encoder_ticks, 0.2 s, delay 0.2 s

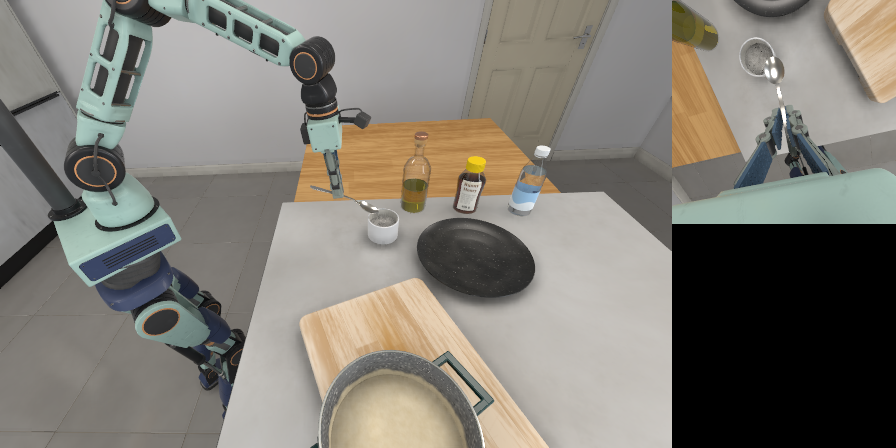R joints 13 32 -45 91 -153 -61 -19, 418 -379 1105, 8 -6 -99, -72 -70 -1, 8. Torso joints 429. Camera 8 -841 1511, 50 58 -64, 72 -69 -6
2194,2417,1538,3088,309,1352,1836,8,429

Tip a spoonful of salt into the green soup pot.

2251,2647,1518,2769,400,1050,1952,0,429
